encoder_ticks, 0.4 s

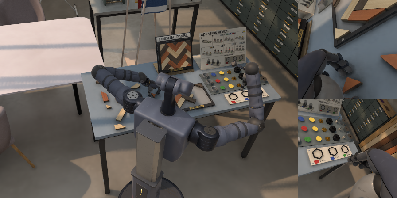R joints 77 36 -30 99 51 -115 32, 572 -254 361, 0 0 -100, 100 0 0, 96, tips 15 -12 123, 21 106 124, 4 106 125, -13 107 122, -28 104 102. L joints 89 76 -116 112 68 -30 18, 483 314 19, 0 0 -100, -87 49 0, 47, tips 15 -16 124, 24 -78 125, 6 -78 125, -10 -40 66, -22 -39 60. Torso joints 703. Base. Camera -859 -386 1530, 61 34 -72, 52 -85 5
2925,2454,1710,3169,2632,736,2417,96,15,-12,123,21,106,124,4,106,125,-13,107,122,-28,104,102,3066,2909,732,3327,2817,1706,2251,47,15,-16,124,24,-78,125,6,-78,125,-10,-40,66,-22,-39,60,703,0,0,2048

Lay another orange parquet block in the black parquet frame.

2925,2454,1710,3170,2632,736,2417,96,15,-12,123,21,106,124,4,106,125,-13,107,122,-28,104,102,3066,2909,732,3327,2817,1706,2251,34,15,-23,124,24,-70,125,6,-71,125,-10,-41,66,-21,-39,60,703,0,0,2048
